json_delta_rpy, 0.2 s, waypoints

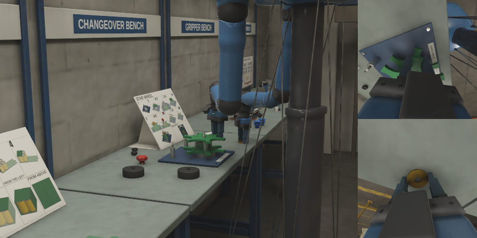R 444 -325 13, 0 0 -100, 88 -48 0, 55. L 363 -24 97, 0 0 -100, -99 10 0, 29. Base. Camera -1119 1676 571, 71 -69 -17, -70 -71 -1

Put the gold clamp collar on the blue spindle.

{"right": {"position": {"x": 0.0, "y": 0.1, "z": 0.4}, "grip": 0.48}, "left": {"position": {"x": 0.0, "y": 0.0, "z": -0.2}, "rotation": {"roll": 0.0, "pitch": 0.0, "yaw": -0.1}, "grip": 0.45}, "base": {"forward": -0.1, "left": 0.1, "turn_left": 0.0}}
